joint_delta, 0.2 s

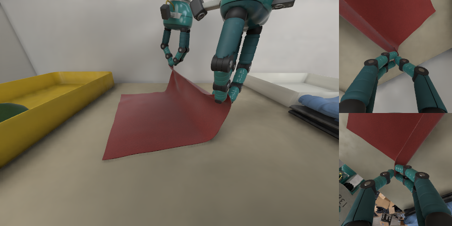R joints 110 62 -73 126 101 -82 128, 371 -86 95, -11 9 -99, 76 -63 -14, 0, tips 0 -10 147, 12 7 148, -12 7 149. L joints 120 21 -75 46 85 -96 -71, 630 -10 116, 7 12 -99, 52 84 14, 0, tips 0 6 146, 12 -4 148, -12 -6 147. Torso joints 385. Base. Head 0 29. Camera 186 0 156, 88 0 -48, 0 -100 0

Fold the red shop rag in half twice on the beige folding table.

R499499498500502499501500t500517492i500488495m500485493 L500502499501496502500501t500485493i500513494m500511495 E500500
